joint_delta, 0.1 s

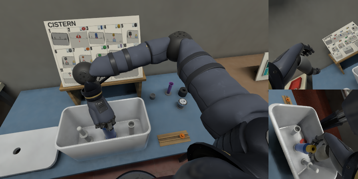R joints 90 21 -98 104 114 -86 -119, 381 -24 202, 16 20 -97, -94 -27 -21, 27, tips 15 27 124, 24 69 126, 6 68 125, -10 41 63, -21 40 58. L joints 47 109 -28 126 118 -27 3, 459 312 502, 47 -36 -81, -77 28 -57, 65, tips 15 -7 124, 21 -87 125, 4 -86 125, -12 -87 122, -27 -88 110. Torso joints 702. Base. Head -26 49. Camera 121 -33 670, 59 -28 -76, -44 -90 0

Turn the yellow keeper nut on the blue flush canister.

R505551493541495618736485t502516496i499489498m500492498r500500497l501500498 L499500502500499499501501t500500500i500500500m500500501r500500500l500499500 E501500
